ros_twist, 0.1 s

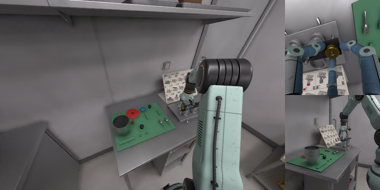R 365 -376 136, 0 0 -100, 83 57 0, 36, tips 0 -26 146, 23 13 146, -22 13 146. Base. Camera 48 167 665, 70 -39 -60, -49 -87 0

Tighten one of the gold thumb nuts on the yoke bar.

twist: {linear: {x: 0.000, y: 0.000, z: 0.000}, angular: {x: 0.00, y: 0.00, z: 1.94}}
gripper: {position: 0.036}
thumb: {thumb_x: 0.000, thumb_y: 0.000, thumb_z: 0.000}
index: {index_x: 0.000, index_y: 0.000, index_z: 0.000}
middle: {middle_x: 0.000, middle_y: 0.000, middle_z: 0.000}
cmd_vel: {linear: {x: 0.000, y: 0.000}, angular: {z: 0.00}}
